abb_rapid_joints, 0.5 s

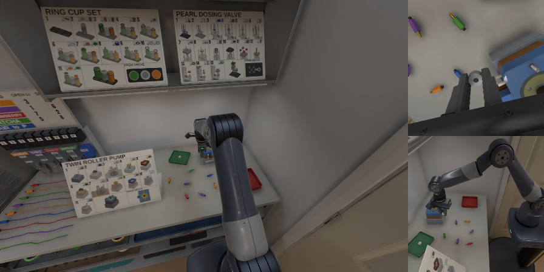R joints -3 52 62 0 65 -79, 622 25 144, -1 -1 -100, 99 -14 -1, 19. Torso joints 586. Base. Camera 26 136 774, 77 -16 -62, -20 -98 0
MoveAbsJ [-2.6,52.5,62.4,-0.4,65.5,-79.1], vmax, fine, tool0;
g_MoveTo 19.4;
Set_torso [585.8];
Set_base [0.0,0.0,0.0];

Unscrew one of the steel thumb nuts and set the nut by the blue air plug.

MoveAbsJ [-4.3,52.5,75.4,-0.2,52.3,-14.6], vmax, fine, tool0;
g_MoveTo 11.5;
Set_base [0.0,-0.1,0.0];
